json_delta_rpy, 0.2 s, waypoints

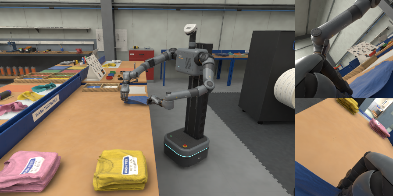R 756 -44 46, 4 4 -100, 69 72 6, 0, tips 15 45 123, 24 52 125, 6 52 126, -13 48 121. L 585 76 22, 15 -73 -66, -18 64 -75, 0, tips 17 -41 124, 24 -52 126, 6 -51 125, -13 -48 121. Base. Camera 1422 1278 606, -52 -78 -35, -83 55 1

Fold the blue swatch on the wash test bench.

{"right": {"position": {"x": 0.4, "y": -4.9, "z": 3.8}, "rotation": {"roll": 0.0, "pitch": 0.0, "yaw": 0.5}, "thumb": {"thumb_x": 7.1, "thumb_y": 32.3, "thumb_z": -17.2}, "index": {"index_x": -2.0, "index_y": -23.7, "index_z": -10.9}, "middle": {"middle_x": 0.0, "middle_y": -13.8, "middle_z": -7.9}, "ring": {"ring_x": -0.4, "ring_y": -0.1, "ring_z": 0.0}}, "left": {"position": {"x": -1.5, "y": -3.2, "z": 9.8}, "rotation": {"roll": 4.9, "pitch": 1.4, "yaw": -3.4}, "thumb": {"thumb_x": 5.1, "thumb_y": -34.2, "thumb_z": -18.2}, "index": {"index_x": -2.0, "index_y": 23.4, "index_z": -11.1}, "middle": {"middle_x": 0.0, "middle_y": 11.5, "middle_z": -6.6}, "ring": {"ring_x": -0.5, "ring_y": -0.1, "ring_z": -0.3}}}
